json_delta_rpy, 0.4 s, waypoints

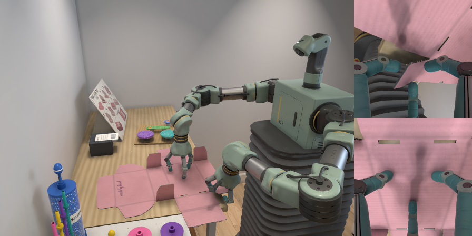R 546 -61 17, 0 0 -100, -91 42 0, 75, tips 0 -47 146, 39 22 146, -39 22 146. L 419 123 23, 3 -38 -92, 91 -38 19, 44, tips 0 29 133, 26 -15 133, -26 -15 133. Base. Camera 726 923 677, -15 -91 -38, -99 17 -1

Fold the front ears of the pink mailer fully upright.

{"right": {"position": {"x": 0.1, "y": -0.7, "z": -5.3}, "rotation": {"roll": -0.2, "pitch": 0.1, "yaw": 0.0}, "thumb": {"thumb_x": 0.0, "thumb_y": 2.0, "thumb_z": 0.0}, "index": {"index_x": 1.0, "index_y": 1.0, "index_z": 1.0}, "middle": {"middle_x": -1.0, "middle_y": 1.0, "middle_z": 1.0}}, "left": {"position": {"x": 2.5, "y": -23.6, "z": 20.2}, "rotation": {"roll": -1.5, "pitch": -0.1, "yaw": 0.0}, "thumb": {"thumb_x": 0.0, "thumb_y": 0.1, "thumb_z": 0.0}, "index": {"index_x": -0.3, "index_y": 0.1, "index_z": -0.1}, "middle": {"middle_x": -0.6, "middle_y": 0.1, "middle_z": -0.1}}}
